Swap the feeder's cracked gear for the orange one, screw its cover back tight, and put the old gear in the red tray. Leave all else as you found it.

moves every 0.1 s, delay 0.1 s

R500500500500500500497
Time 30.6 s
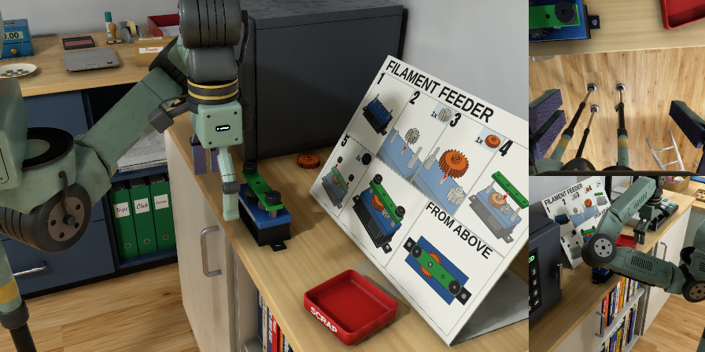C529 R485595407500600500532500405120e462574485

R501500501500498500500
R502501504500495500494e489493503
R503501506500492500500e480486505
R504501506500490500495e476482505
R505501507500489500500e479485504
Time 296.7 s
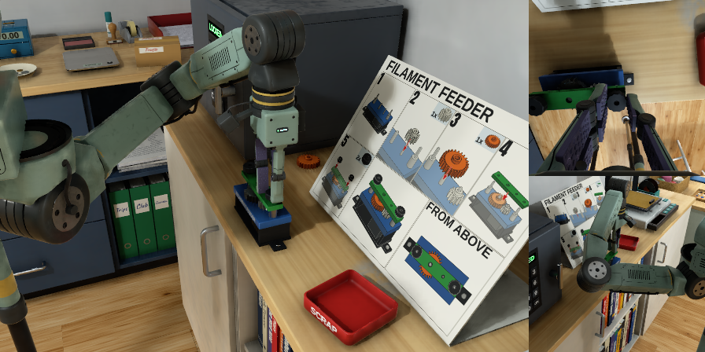C529 R504607432501600500533499406024e454589494

R500500500500462500500
R500500500499462500500
R499500500499461500500
R499500500499461500500
R500500500500462500500
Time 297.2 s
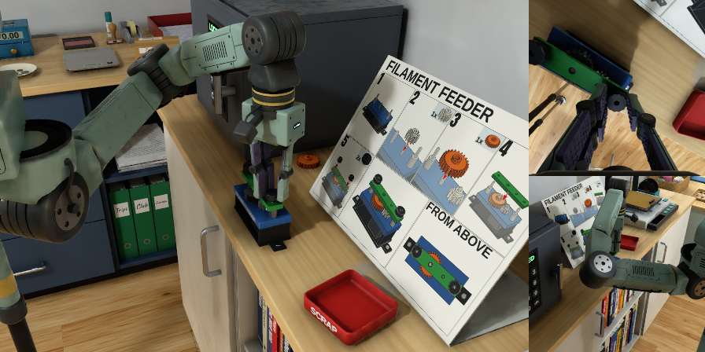C529 R504607432501600500586499449024e448580495

R500500500500462500500
R500500500499462500500
R500500500499461500500
R500500500500461500500
R500500500500461500500
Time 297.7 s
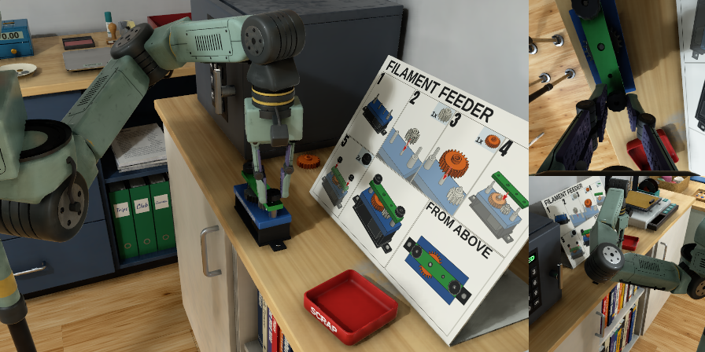C529 R504607432501600499598500518024e442570494

R500500500500461500500
R500500500499462500500
R500500500499462500500
R500500499500461500500
R500500500500500500500
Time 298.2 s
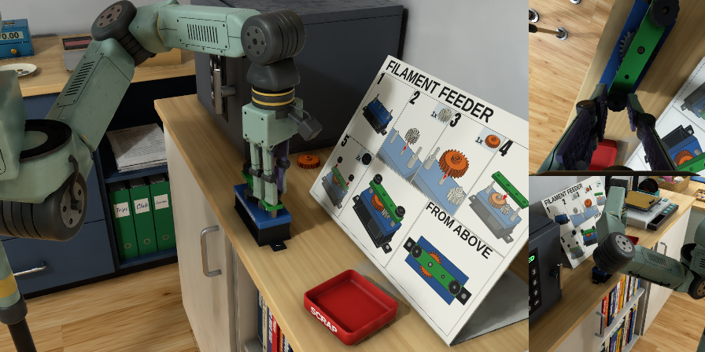C529 R504607432500600499562500579024e435559490

hold
hold
hold
hold
R500500500500500500514
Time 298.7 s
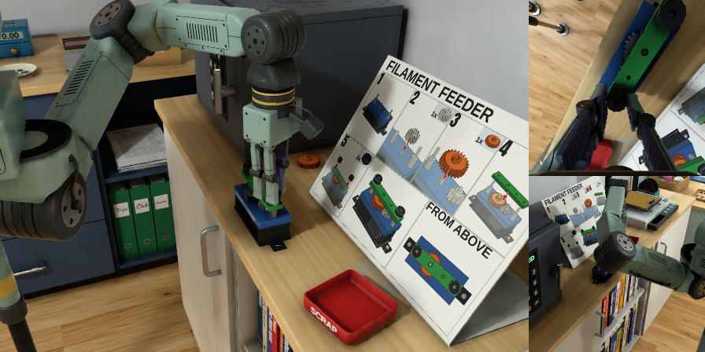C529 R504607432500600499562500579024e436559490

hold
hold
hold
hold
hold
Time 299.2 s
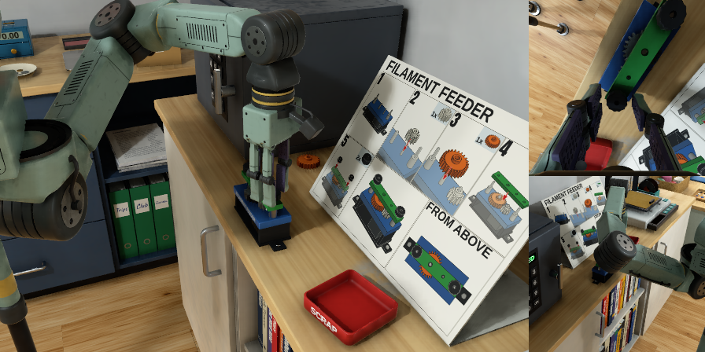C529 R504607432500600499562500579038e436559490

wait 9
Re509515506
Re517530510
Re520535510
Re520533507
Re522534505
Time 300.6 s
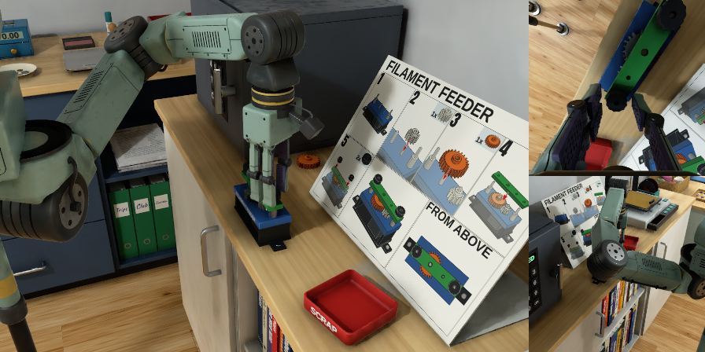C529 R504607432501600499562500579038e441569494

Re523534503
Re518527500
hold
hold
hold
